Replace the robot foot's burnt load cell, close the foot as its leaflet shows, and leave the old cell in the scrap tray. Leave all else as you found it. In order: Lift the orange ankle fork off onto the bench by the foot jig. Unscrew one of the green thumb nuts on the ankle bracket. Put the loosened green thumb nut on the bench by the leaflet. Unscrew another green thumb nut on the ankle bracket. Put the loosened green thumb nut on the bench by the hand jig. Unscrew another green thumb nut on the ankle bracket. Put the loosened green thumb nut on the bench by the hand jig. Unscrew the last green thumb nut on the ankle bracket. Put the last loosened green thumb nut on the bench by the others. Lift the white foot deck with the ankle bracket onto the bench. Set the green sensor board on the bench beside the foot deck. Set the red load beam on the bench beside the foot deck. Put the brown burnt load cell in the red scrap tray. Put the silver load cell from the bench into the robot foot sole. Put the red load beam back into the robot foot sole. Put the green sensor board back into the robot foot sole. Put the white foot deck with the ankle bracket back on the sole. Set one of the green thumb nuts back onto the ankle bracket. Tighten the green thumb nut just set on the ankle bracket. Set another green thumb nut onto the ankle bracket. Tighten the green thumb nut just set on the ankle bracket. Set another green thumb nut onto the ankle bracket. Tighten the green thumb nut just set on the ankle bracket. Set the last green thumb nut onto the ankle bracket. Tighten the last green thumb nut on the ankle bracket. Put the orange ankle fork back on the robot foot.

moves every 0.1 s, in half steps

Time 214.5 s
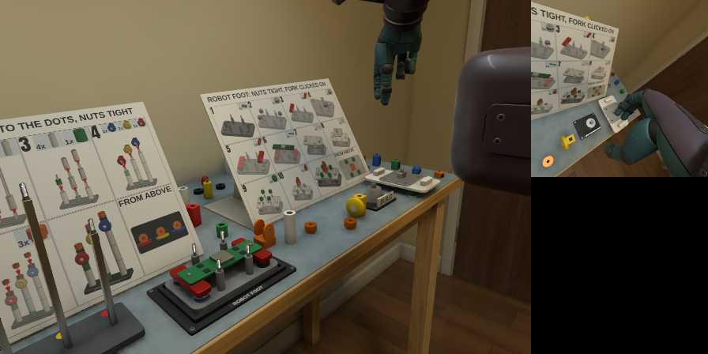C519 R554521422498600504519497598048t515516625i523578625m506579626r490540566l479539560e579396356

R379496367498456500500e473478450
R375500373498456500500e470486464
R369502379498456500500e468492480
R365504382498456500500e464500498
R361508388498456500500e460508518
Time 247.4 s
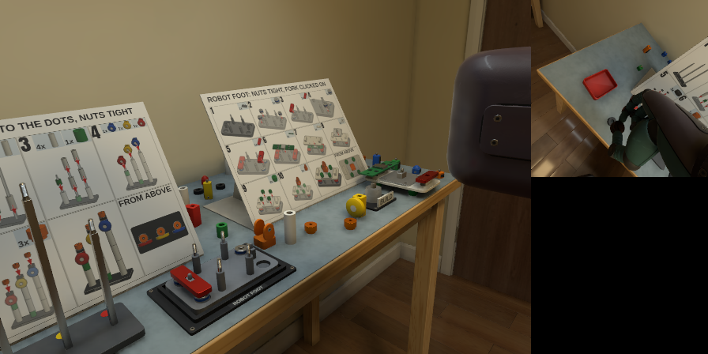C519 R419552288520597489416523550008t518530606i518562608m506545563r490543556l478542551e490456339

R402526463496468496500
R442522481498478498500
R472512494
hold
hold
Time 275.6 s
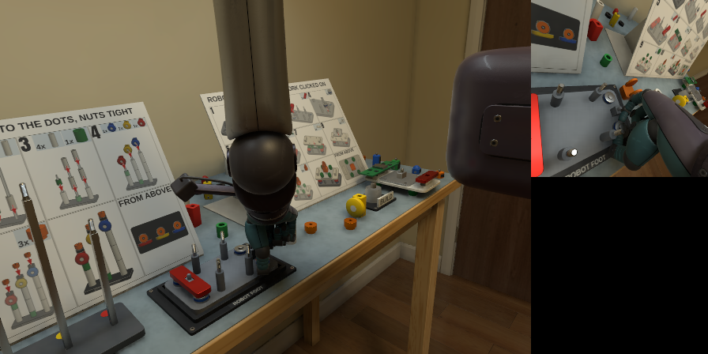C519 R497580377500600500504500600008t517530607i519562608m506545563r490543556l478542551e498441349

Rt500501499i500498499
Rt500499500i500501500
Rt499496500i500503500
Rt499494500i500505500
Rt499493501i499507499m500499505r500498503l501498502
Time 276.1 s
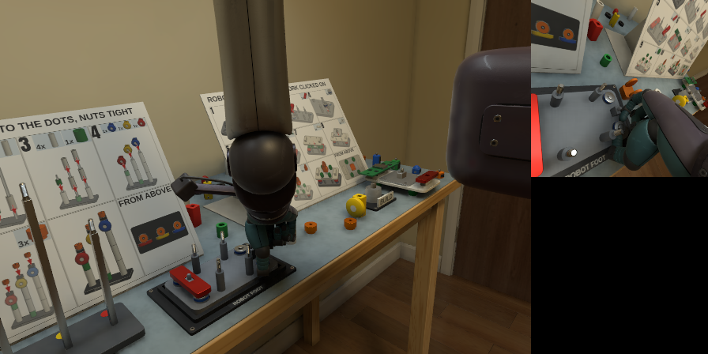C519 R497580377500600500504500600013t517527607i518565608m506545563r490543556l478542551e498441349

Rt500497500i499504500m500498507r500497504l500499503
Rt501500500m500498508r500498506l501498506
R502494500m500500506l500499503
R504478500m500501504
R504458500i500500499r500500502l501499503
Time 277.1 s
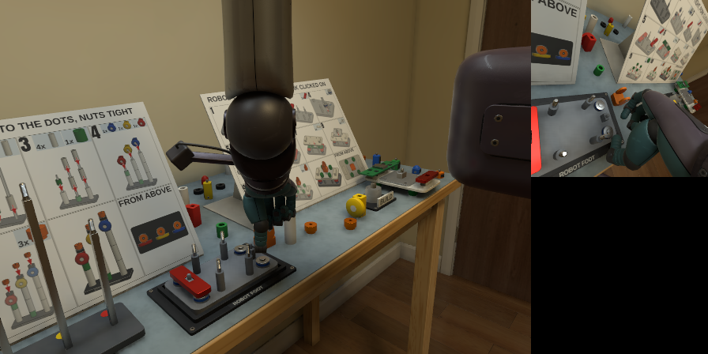C519 R497569377500600500504500600017t517525607i517569607m506543574r490540565l479539559e503430346

R504496500
hold
hold
R502472500
R502448500
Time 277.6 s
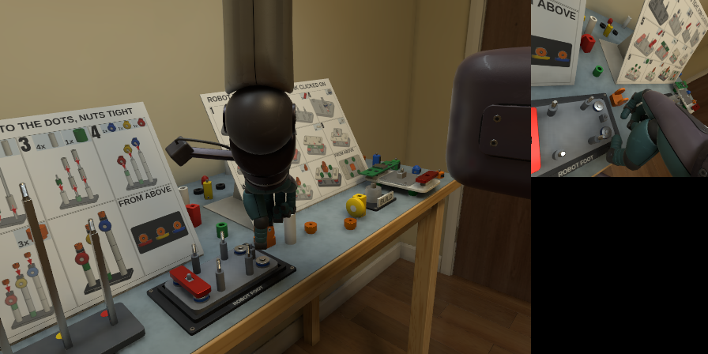C519 R497567377500600500504500600017t517525607i517569607m506543574r490540566l479539560e503429346

R502448500
hold
hold
hold
hold
hold
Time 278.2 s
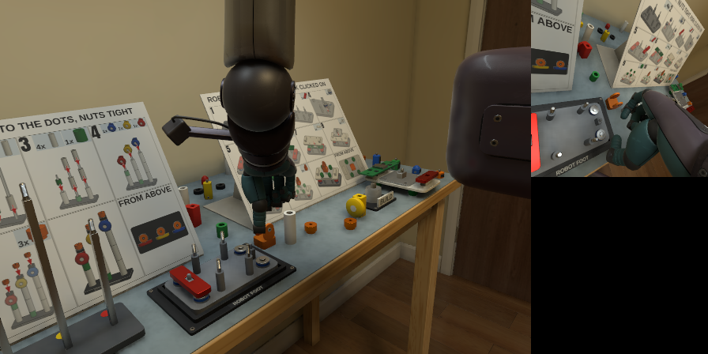C519 R497562377500600500504500600017t517525607i517569607m506543574r490540566l479539560e507423345

Rt500500501i500501503
Rt501494508i500508511m499501511
Rt500482516i501522517m498514534
Rt499470516i503531514m499544548
Rt500471508i506526505m501558538
Rt498480501i506514500m502549518
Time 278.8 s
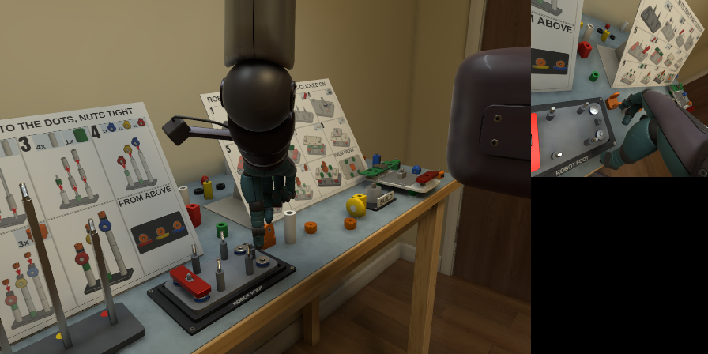C519 R497562377500600500504500600079t517497625i520602625m505579623r490540566l479539560e507423345

Rt498491498i504504499m501527502
hold
hold
R516492512500494500500t500504501i500498501m500498500
R534484526500488500500t500517501i500488501m500488500
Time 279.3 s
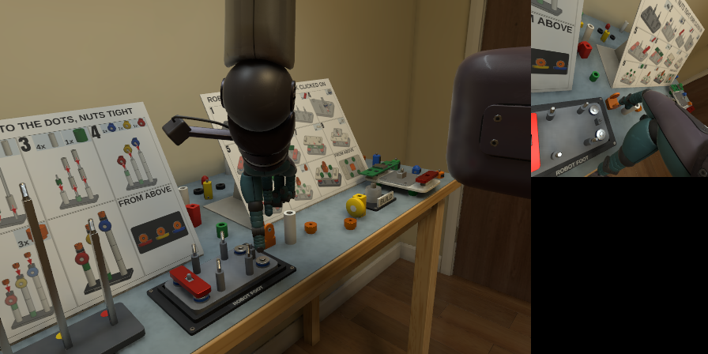C519 R497562378500600500503500600096t515489623i524605624m506606625r490540566l479539560e507423345

R565480551500480500500
R591480573500476502500t500513500i500488500m500488500
R615484589502474502500t500511500i500490500m500488500
R627488597500472502500t500515500i500488500m500488500
R633490599500472500500t500515500i500489500m500488500
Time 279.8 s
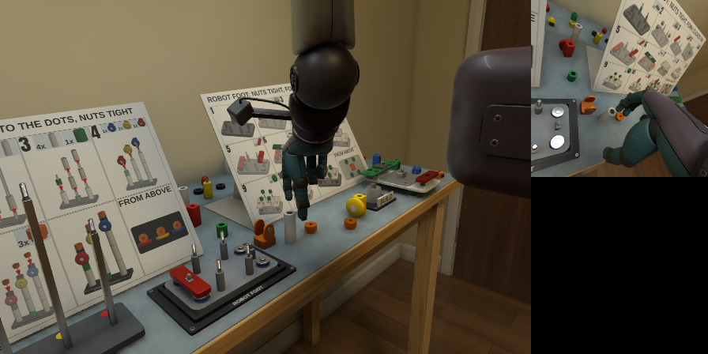C519 R514558392500600501487499599060t515511624i523586626m506586625r490540566l479539560e518420360

R633494601500470500500i500489500m500488500
R635496602502472502500t500502500i500490500m500489500
R635498602502472502500t500501500i500495500m500495500
R635500602502472502500t500499500i500499500
R635500604500472502500t500505499i500498499m500498499r500500499l500500499
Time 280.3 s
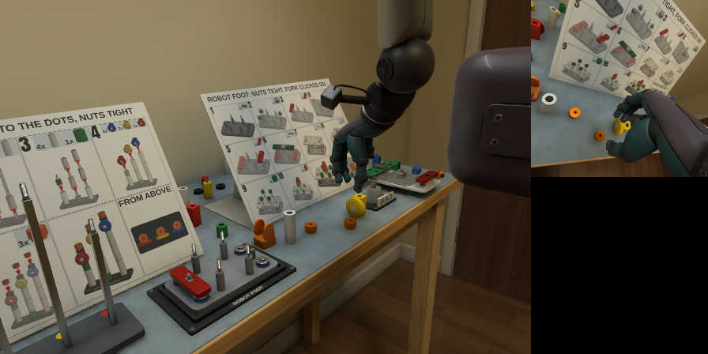C519 R541558413499600502468498595039t515520624i523574626m506574625r490540566l479539560e547419383

R637502604500472500500t500501500i500498500m500498500r500499500l501500500
R637504604502472500500t500503500i500497500m500498500r500500499l500500499
R637506604502472500500t500498500i500501500m500501500r500500501l501500500
R637508604502472500500t500499500i500499500m501500500
R639512604502470500500t500499500e644544514
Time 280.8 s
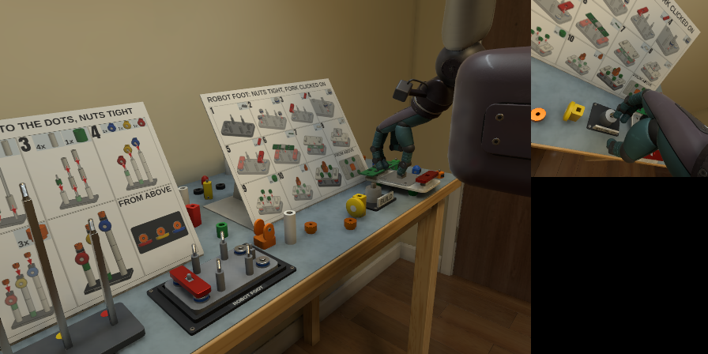C519 R567559434498600502450498587036t515522624i523572625m506572625r490540566l479539559e581423390

R637514602502470500500i500499500e608556517
R625522591502472500500
R607528577500474500500
R575534553500478500500
R546536531500484500500
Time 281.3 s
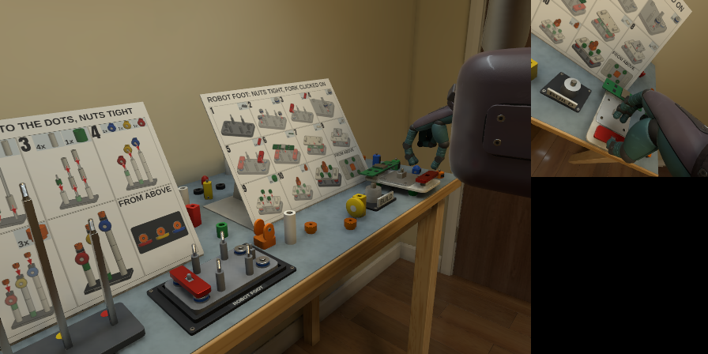C519 R591564452497600502435497576035t515522624i523571625m507572625r490540566l479539559e596435395

R522528512
hold
hold
hold
hold
hold
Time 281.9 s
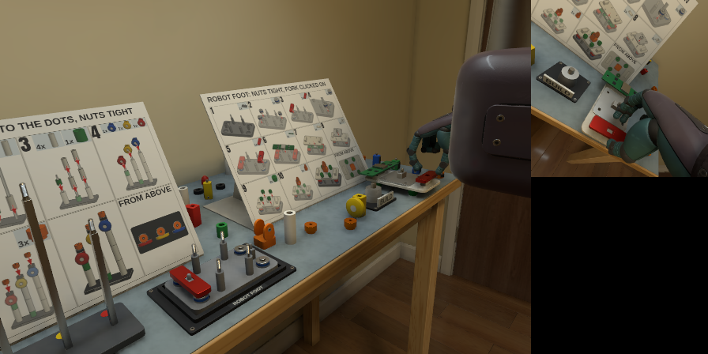C519 R594568454497600502432497574035t515522624i523571625m507572625r490540566l479539559e597440397

hold
R498498496
R498498494
hold
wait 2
R498508496502498500500
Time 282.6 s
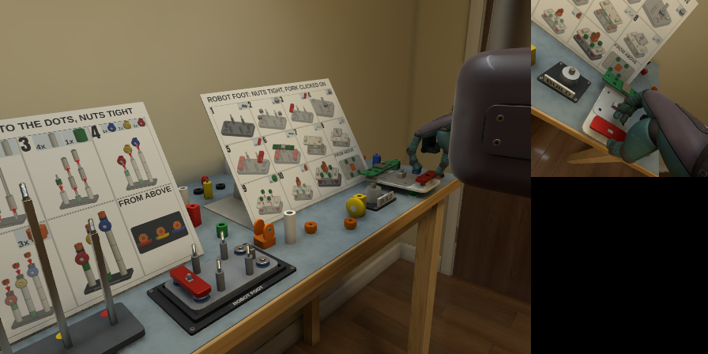C519 R594568454497600502432497574035t515522624i523571625m507572625r490540566l479539559e597440397

R496516496
R496522496502498498500
R498522496
hold
R500508496
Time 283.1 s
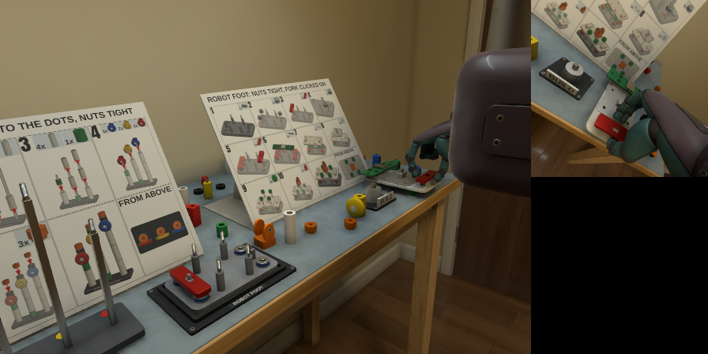C519 R593572454498600503431496573035t515522624i523571625m507572625r490540566l479539559e598443398

hold
hold
hold
R500498498t500505500i500495500m499494500
Rt500501500i500499500m499499500
Rt500506499i500497499m500497499r500500498l500500499
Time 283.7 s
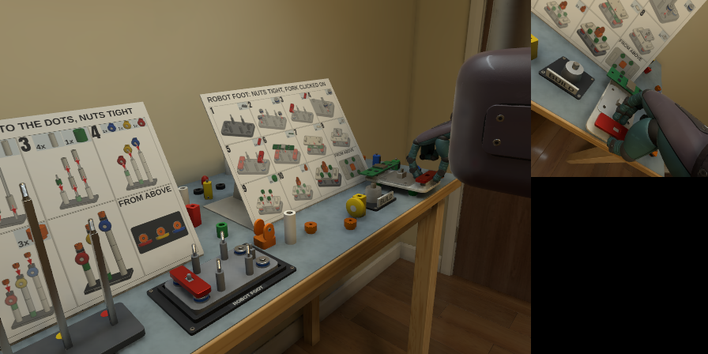C519 R593572454498600503432496573030t515524624i523569625m506569625r490540566l479539559e598443398

Rt500504500i500495500m500495500r500500499l499500500
Rt500503500i500496500m500496500
Rt500502501m500496501r500500501l500500501
Rt500503500i500496500m500496500
Rt500504500
Rt500503499i500499500m500498499
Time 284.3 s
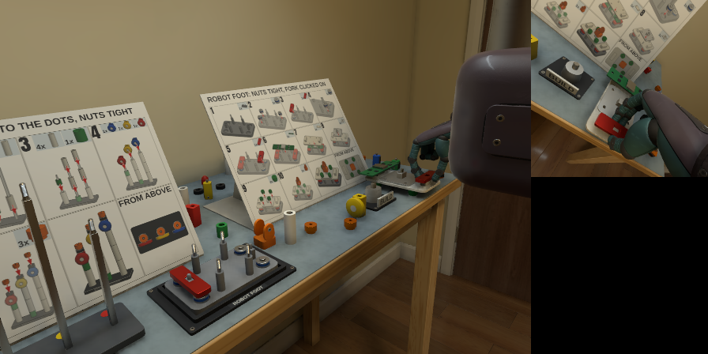C519 R593572454498600503431496573021t515527625i524564626m506564626r490540566l479539560e598443398

Rt500509498i500498499m500497498r500500498l500501498
Rt501514496i499496498m500495497r500500497l501500497
Rt501514496i499494498m500494497
Rt501514496i499493498m499492497r500500497l501501497
R500488498r500500497l501501497
R498478496
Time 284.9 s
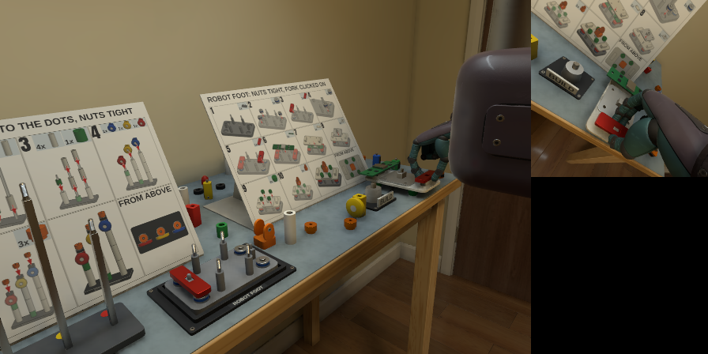C519 R593572454498600503432497573019t515529624i524564625m506564625r490540562l479540556e598443398

R488464490500508500500m500493498r500500497l500500498
R474458480500520500500
R450458463500532502500r500501497l500500498e498438468
R429462447500538500500e504436462
R415468435500542500500e486438468
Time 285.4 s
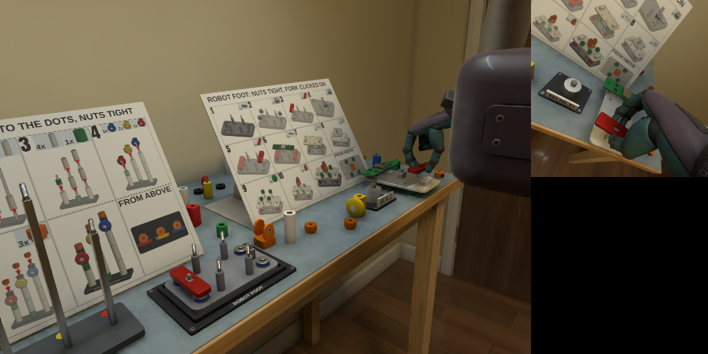C519 R587564450498600504443496582019t515529624i524564625m506564625r490541558l479540553e597433394

R405474427498542500500r500501498l500501499
R401482423498542500500
R395486419498544500500
R383486411500550498500r499501499l500501499
R373486403500554498500
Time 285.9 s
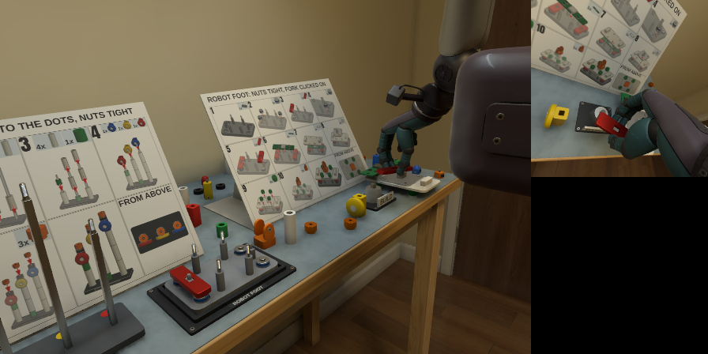C519 R566561435498600503470496595019t515529624i524564625m506564625r490542556l478541552e576424391

R365488396500558498500
R365490394500558498500
R367494397500556498500
R371496403500554498500
R381498409500550498500
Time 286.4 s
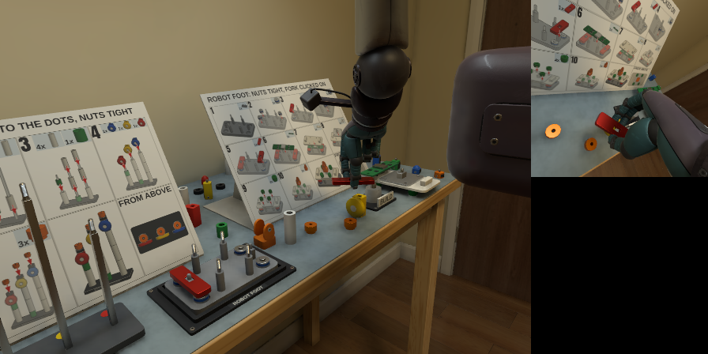C519 R538559415501600503508497600019t515529624i524564625m506564625r490542556l478542551e533421377

R387500417500548500500e358510358
R389502421502544500500e397510381
R387506423502544502500e445510431
R387510419500546502500e476512478
R383514413498552500500e480522500
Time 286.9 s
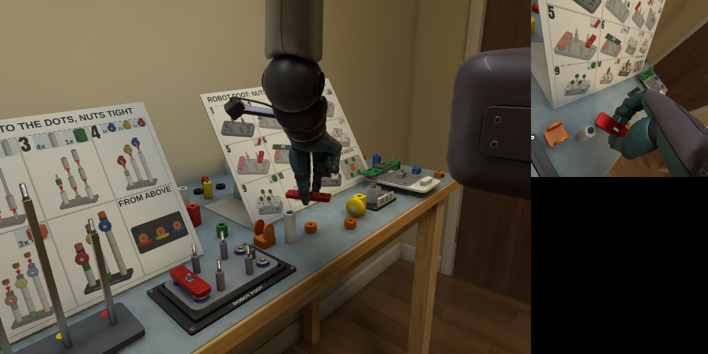C519 R515560400502600505538495592019t515529624i524564625m506564625r490542556l478542551e514423357

R377518405496558500500
R385524407496558500500
R401530417496554500500
R435538443496542500500
R464542468498526500500
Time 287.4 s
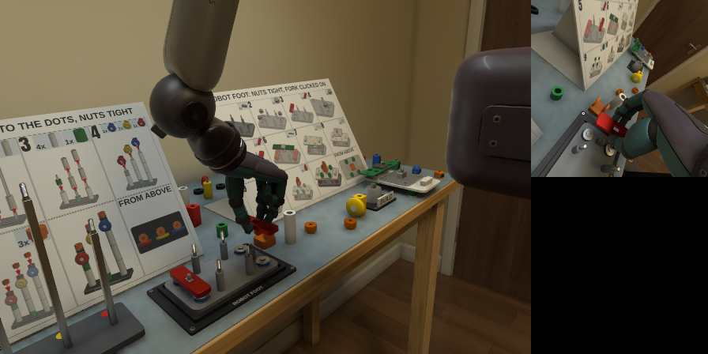C519 R493565384503600502569496572019t515529624i524564625m506564625r490542556l478542551e507432358

R486534486
hold
R500508500500502502500
hold
hold
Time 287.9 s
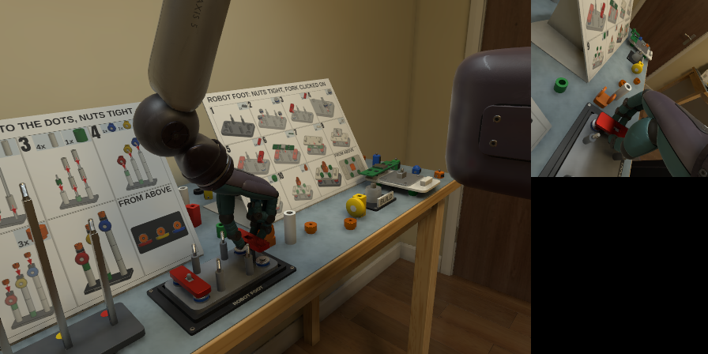C519 R491569382503600502573496568019t515529624i524564625m506564625r490542556l478542551e504437358

R504498500
R506502500498500506500
R510510502492500516500
R516516504488498528500
R516514504486500538500
